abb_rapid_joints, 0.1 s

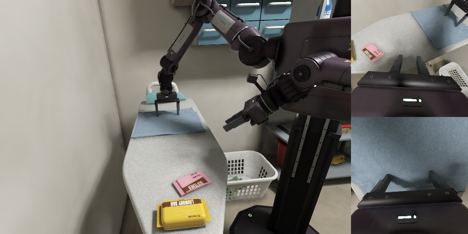R joints 15 131 -87 101 -20 29 36, 100 -663 893, 0 0 -100, 73 -69 0, 106. L joints 81 3 -89 123 -52 -40 -61, 261 -230 1005, 22 -73 -65, -96 -29 0, 38. Torso joints 719. Camera 783 -12 1269, -69 -60 -39, -64 77 -4
T_ROB_R: MoveAbsJ [15.0,130.6,-86.6,100.7,-20.0,29.1,35.5], vmax, fine, tool0;
T_ROB_R: g_MoveTo 106.4;
T_ROB_L: MoveAbsJ [81.4,3.2,-89.5,123.2,-52.3,-39.6,-61.1], vmax, fine, tool0;
T_ROB_L: g_MoveTo 37.8;
Set_torso [718.6];

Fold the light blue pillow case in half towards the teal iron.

T_ROB_R: MoveAbsJ [15.3,129.1,-89.7,96.3,-18.2,31.7,33.2], vmax, fine, tool0;
